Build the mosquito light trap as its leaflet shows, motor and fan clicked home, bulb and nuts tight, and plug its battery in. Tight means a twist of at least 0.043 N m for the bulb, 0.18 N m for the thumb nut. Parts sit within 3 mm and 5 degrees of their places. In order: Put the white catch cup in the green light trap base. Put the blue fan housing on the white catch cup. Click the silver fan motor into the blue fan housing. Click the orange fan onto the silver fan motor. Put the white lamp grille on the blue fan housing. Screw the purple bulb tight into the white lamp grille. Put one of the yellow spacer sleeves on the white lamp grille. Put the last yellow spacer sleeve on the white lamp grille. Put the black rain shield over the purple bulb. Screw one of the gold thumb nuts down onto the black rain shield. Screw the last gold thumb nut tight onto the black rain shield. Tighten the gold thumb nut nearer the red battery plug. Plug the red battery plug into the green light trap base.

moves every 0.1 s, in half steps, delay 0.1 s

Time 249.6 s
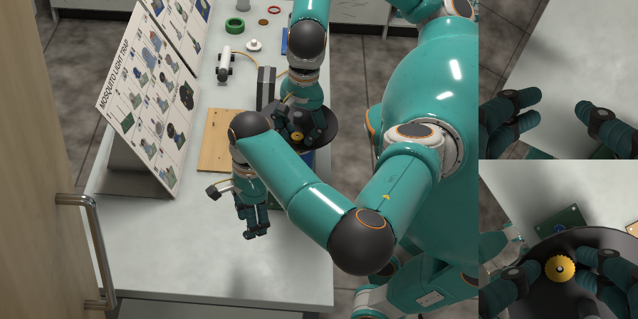C544 R530729511500600500415500553030t500476646i512523647m488523647e549657582 L504745465500600500460500592029t500524645i512477646m488477646e542681401

R500498503500382500500t500499500e482530510
R499500501500382500500
R500500500500380500500
R500500500500382500500e486530505
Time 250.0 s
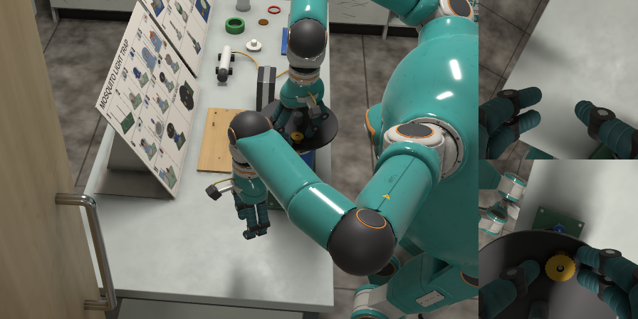C544 R531729511500600500409500458033t500475646i512524647m488524647e545664585 L504745465500600500460500592029t500524645i512477646m488477646e542681401

R499500501500382500500
R500500500500382500500
R499502499500382500500e487530498
R497502497500382500500
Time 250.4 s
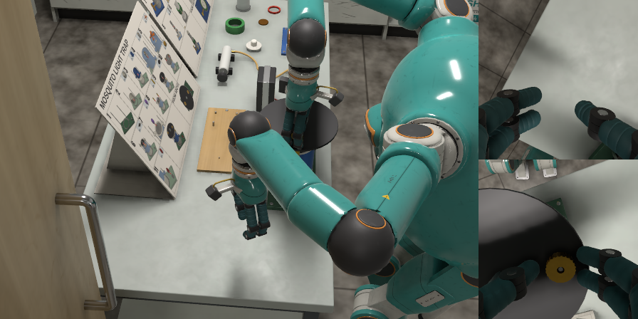C544 R530729512500600499475500403033t500474646i512524647m488524647e541672586 L504745465500600500460500592029t500524645i512477646m488477646e542682401

R499500499501382501500
R499500499501382501500e492522497
R499500499500382500500
R499500499500382500500
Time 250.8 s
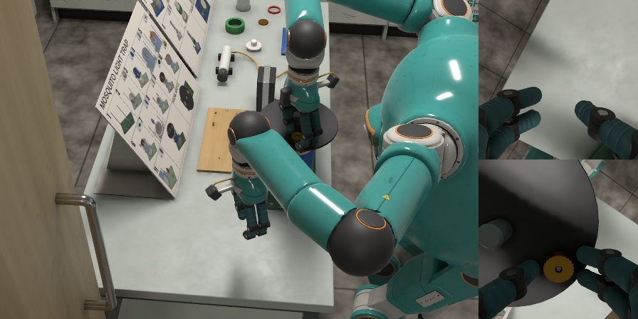C544 R530729511500600500558500419033t500474646i512525647m488524647e539677585 L504745465500600500460500592029t500524645i512477646m488477646e542682401

R500500500500382500500e493524498
R500500500500382500500
R500500500501380501500
R500500500501382501500e496514496
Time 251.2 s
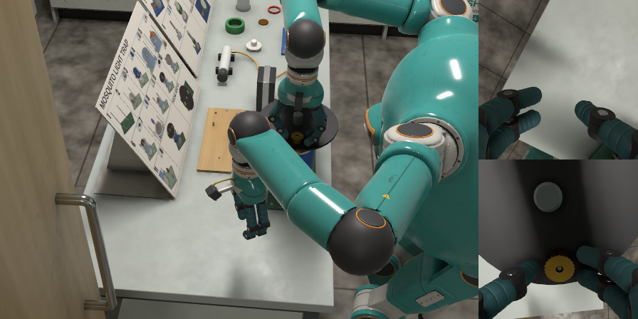C544 R530729511500600500600500493033t500474646i512525647m488524647e538683585 L504745465500600500460500592029t500524645i512477646m488477646e542681401

R500500500500382500500e501492499
R500498497500382500500e503488500
R500498497500380500500
R500500500500390500500
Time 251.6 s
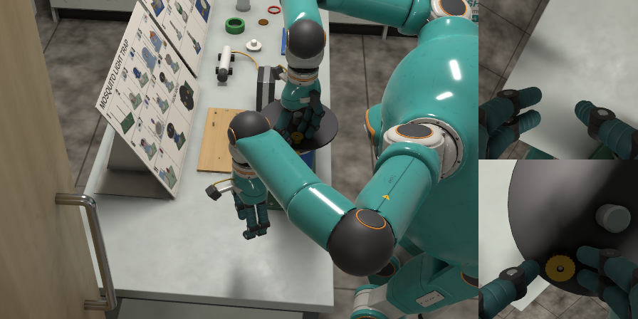C544 R530729511500600500569500572033t500474646i512525647m488524647e537683584 L504745465500600500460500592029t500524645i512477646m488477646e542682401

R500500500500430500500
R500500500500474500500
hold
hold
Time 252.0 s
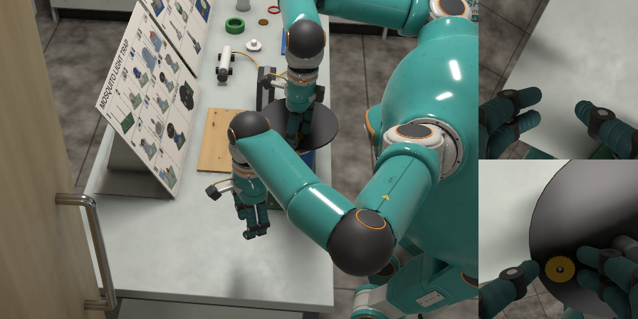C544 R530729511500600500533500594033t500474646i512525647m488524647e537686584 L504745465500600500460500592029t500524645i512477646m488477646e542682401

hold
hold
R500502500
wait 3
Rt500509500i500491500m500492500
R501502499500502500500t500512500i500487500m500488500
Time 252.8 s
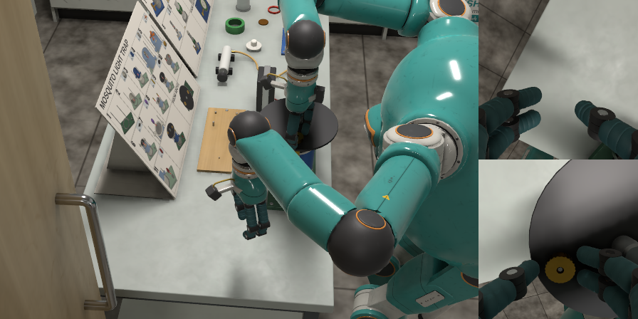C544 R530729511500600500533500594033t500474646i512525647m488524647e537686584 L504745465500600500460500592029t500524645i512477646m488477646e542682401

Rt500512500i500487500m500488500
R501502499500502500500t500502499i500497499m500498499
R500502500500506500500t500506497i500495497m500496498
R500502500500518500500t500511494i500492495m500493496
